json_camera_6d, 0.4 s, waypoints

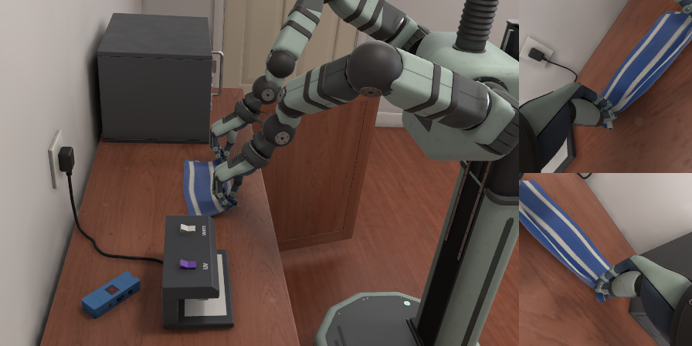R -92 -43 1394, -8 86 51, -99 -2 -13, 0, tips 13 36 105, 17 46 106, 2 41 106, -11 38 102. L -70 55 1231, -7 86 51, 99 2 11, 0, tips 13 -34 105, 19 -45 106, 3 -43 105, -10 -38 102. Camera 1512, 8 -86 -51
{"right": {"position": [-0.092, -0.043, 1.394], "rotation": [0.101, 0.515, -0.851, -0.991, -0.020, -0.130], "gripper": 0.000, "thumb": [0.013, 0.036, 0.105], "index": [0.017, 0.046, 0.106], "middle": [0.002, 0.041, 0.106], "ring": [-0.011, 0.038, 0.102]}, "left": {"position": [-0.070, 0.055, 1.231], "rotation": [-0.088, -0.510, 0.855, 0.994, 0.016, 0.112], "gripper": 0.000, "thumb": [0.013, -0.034, 0.105], "index": [0.019, -0.045, 0.106], "middle": [0.003, -0.043, 0.105], "ring": [-0.010, -0.038, 0.102]}}

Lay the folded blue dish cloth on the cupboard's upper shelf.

{"right": {"position": [-0.088, -0.100, 1.363], "rotation": [0.092, 0.516, -0.851, -0.993, -0.013, -0.115], "gripper": 0.000, "thumb": [0.014, 0.053, 0.099], "index": [0.017, 0.037, 0.102], "middle": [0.004, 0.036, 0.103], "ring": [-0.011, 0.039, 0.102]}, "left": {"position": [-0.067, 0.000, 1.205], "rotation": [-0.096, -0.506, 0.857, 0.993, 0.005, 0.114], "gripper": 0.000, "thumb": [0.014, -0.051, 0.099], "index": [0.017, -0.035, 0.103], "middle": [0.004, -0.041, 0.104], "ring": [-0.010, -0.038, 0.102]}}
